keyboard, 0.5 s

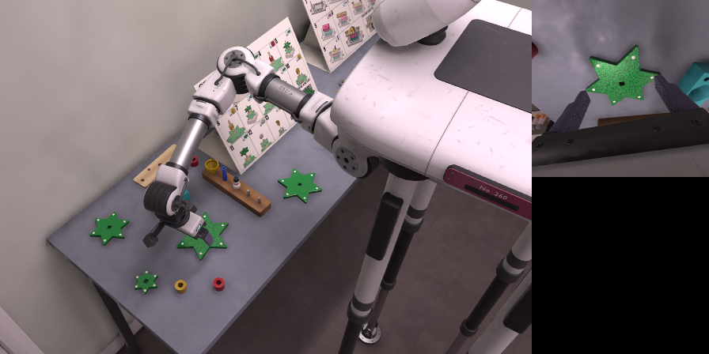R -201 1083 724, 15 96 25, -86 0 51, 98. Base. Camera 1948, -1 77 64, 100 1 0

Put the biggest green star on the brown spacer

> a1 f24 s1
